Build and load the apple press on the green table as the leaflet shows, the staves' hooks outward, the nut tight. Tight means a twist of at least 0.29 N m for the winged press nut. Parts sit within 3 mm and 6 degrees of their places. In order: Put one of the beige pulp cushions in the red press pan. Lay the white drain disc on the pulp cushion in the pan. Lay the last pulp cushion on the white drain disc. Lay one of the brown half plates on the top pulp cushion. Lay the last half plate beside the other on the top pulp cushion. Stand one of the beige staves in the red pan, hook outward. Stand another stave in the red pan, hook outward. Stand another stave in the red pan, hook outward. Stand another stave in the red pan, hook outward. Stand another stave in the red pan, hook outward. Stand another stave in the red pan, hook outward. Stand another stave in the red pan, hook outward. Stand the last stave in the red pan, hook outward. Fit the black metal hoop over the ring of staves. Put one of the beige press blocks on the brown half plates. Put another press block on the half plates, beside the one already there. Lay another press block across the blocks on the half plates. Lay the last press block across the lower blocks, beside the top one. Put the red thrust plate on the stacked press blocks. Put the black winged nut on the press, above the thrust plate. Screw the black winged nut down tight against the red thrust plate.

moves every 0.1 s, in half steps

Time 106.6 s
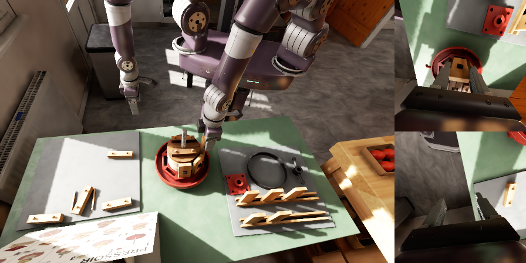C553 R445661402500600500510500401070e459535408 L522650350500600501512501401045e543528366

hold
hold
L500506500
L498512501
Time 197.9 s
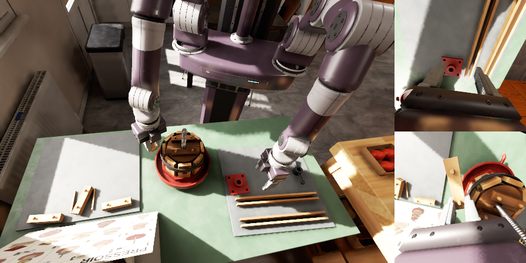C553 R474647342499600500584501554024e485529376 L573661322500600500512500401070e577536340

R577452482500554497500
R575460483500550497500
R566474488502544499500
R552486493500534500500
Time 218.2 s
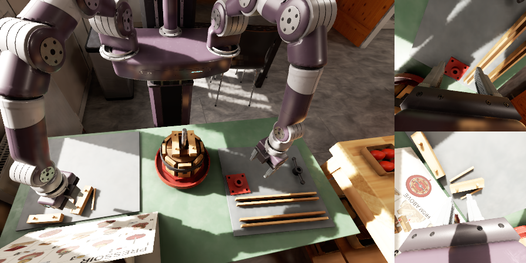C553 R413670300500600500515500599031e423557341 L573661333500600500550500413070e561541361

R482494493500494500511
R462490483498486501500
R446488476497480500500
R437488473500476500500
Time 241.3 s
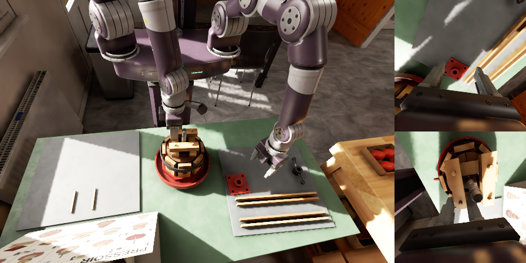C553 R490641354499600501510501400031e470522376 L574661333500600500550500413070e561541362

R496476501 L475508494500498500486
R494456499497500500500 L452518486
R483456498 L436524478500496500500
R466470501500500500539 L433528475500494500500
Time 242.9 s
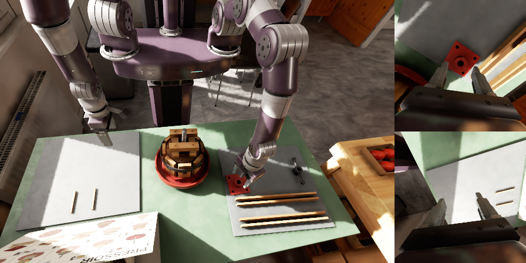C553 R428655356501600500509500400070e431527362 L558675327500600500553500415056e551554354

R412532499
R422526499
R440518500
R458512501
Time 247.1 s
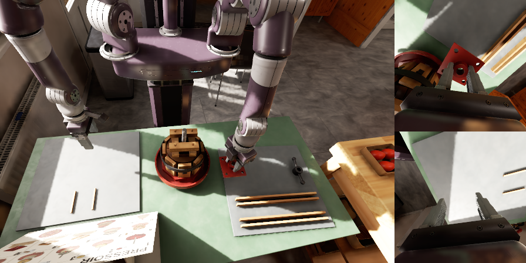C553 R411662356500600500509500400070e415535364 L546657332501600498551498414033e541533361

L450410523501502502500
L444412522503504500500
L440416523
L435420527501504502500
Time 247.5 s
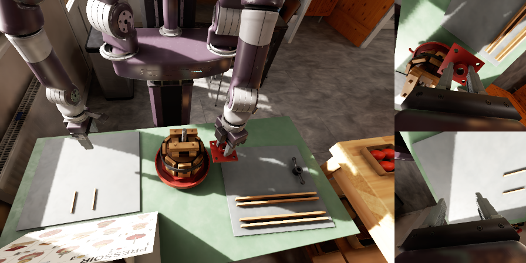C553 R411662356500600500509500400070e416535364 L532636337501600499549499413033e532517371

L429422529
L420430531500502500500
L415438530500504500500
L416456529
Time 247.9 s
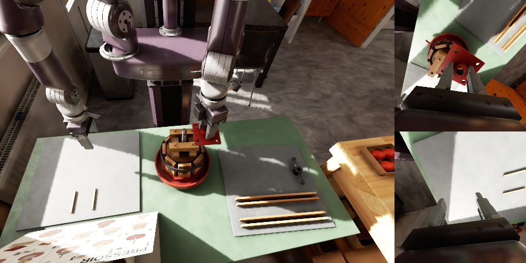C553 R411662356500600500509500400070e416535364 L515621343501600499547498412033e523507384

L421474525
L439494519500502503500
L457506513
L478510507
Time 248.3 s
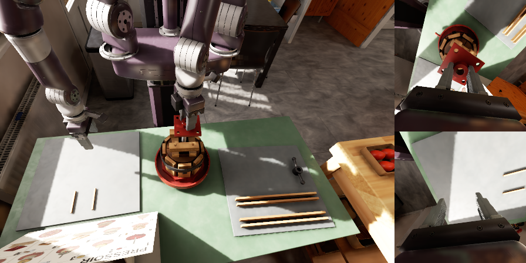C553 R411662356500600500509500400070e416535364 L501619347501600499546499411033e517506387

L494508502
L501506502
hold
L500496503
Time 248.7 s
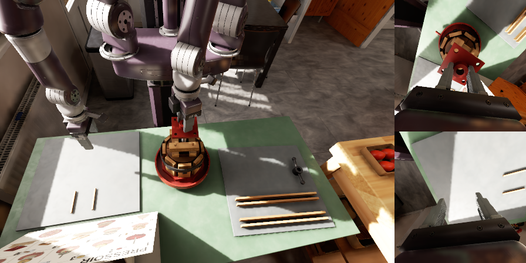C553 R411662356500600500509500400070e416535364 L500621347500600499546499411033e516508385

hold
L500496503
hold
hold
hold
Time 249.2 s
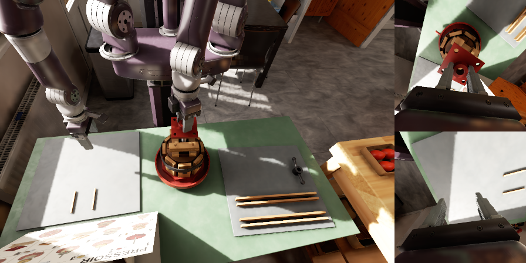C553 R411662356500600500509500400070e416535364 L499621347500600499546499411033e516508385

L502500503
L501506504
L501506504
L500504503
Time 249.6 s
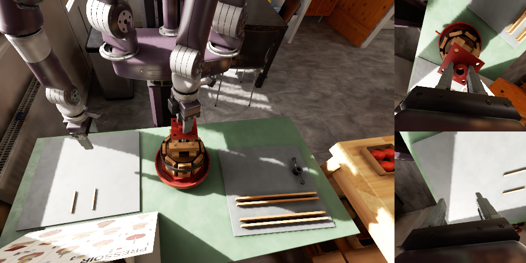C553 R411662356500600500509500400070e416535364 L499623347500600499546499411033e515508384

L501506502
L502508503
L502504503
hold
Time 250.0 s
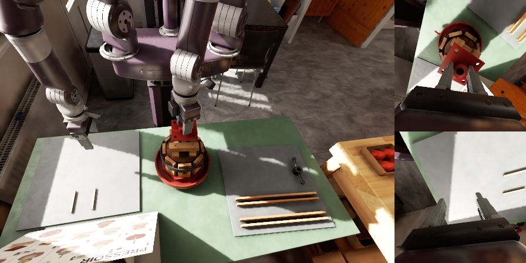C553 R411662356500600500509500400070e416535364 L499625347500600499546499411033e515510383

hold
L501510502
L501526502
L502528503
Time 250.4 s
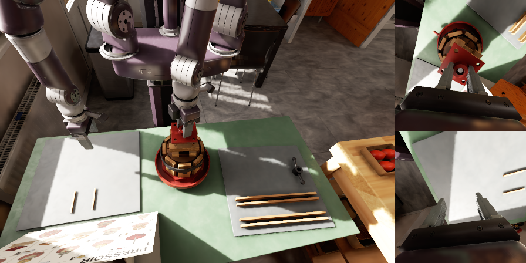C553 R411662356500600500509500400070e416535364 L499629347500600499546499411033e514512381

L502522503
L502514503
L501510504
L501508504
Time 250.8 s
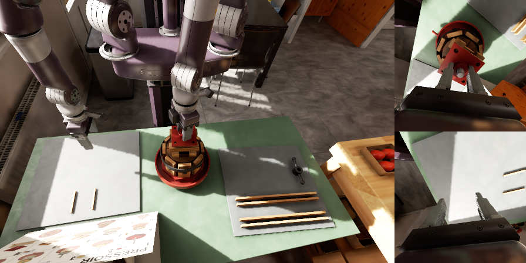C553 R411662356500600500509500400070e416535364 L499633347500600499546499411033e513515379

L501506502
L501504502
L501502504
L501500504
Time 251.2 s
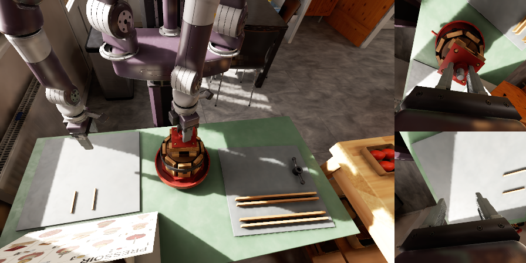C553 R411662356500600500509500400070e416535364 L499635347500600499546499411033e512516377

hold
hold
L501500504500500500517
hold
hold
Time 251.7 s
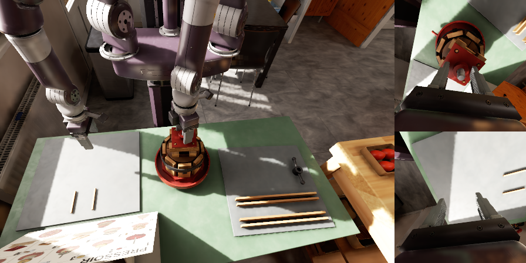C553 R411662356500600500509500400070e416535364 L499635347500600499546499411050e512516377

hold
hold
hold
L502476503
L507458502501498502500
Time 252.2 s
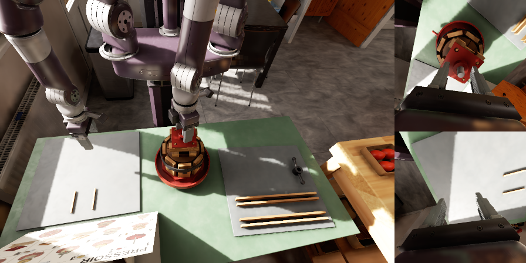C553 R411662356500600500509500400070e416535364 L499632347500600499546499411050e513515379

L526462505503492500500
L551476504500484500504
L578494504500476500500
L596512505500470500500
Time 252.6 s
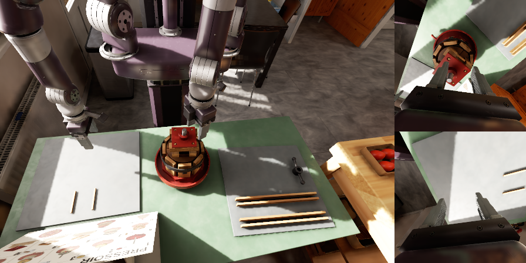C553 R411662356500600500509500400070e416535364 L512628347499600500559500419054e520510381

L602522503500466500500
L601524501502466499500
L604528501500466497500
L604530501500466497500
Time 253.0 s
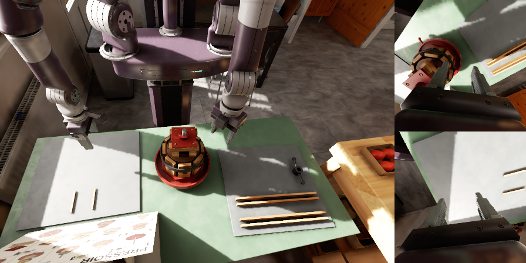C553 R411662356500600500509500400070e415535364 L535634347499600500577501437054e533513377

L601530501499466498500
L598532503499466498500
L597534502500466497500
L597534499500464497500
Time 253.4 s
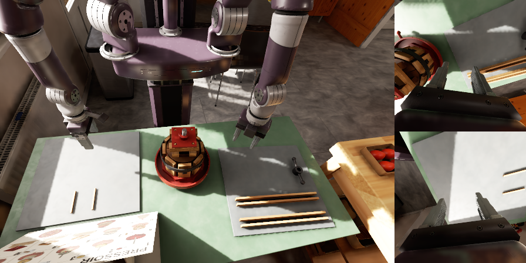C553 R411662356500600500509500400070e415535364 L553641347498600500590502456054e547519373

L598536496499466496500
L598536496499466496500
L596536497499466498500
L596538497499466498500
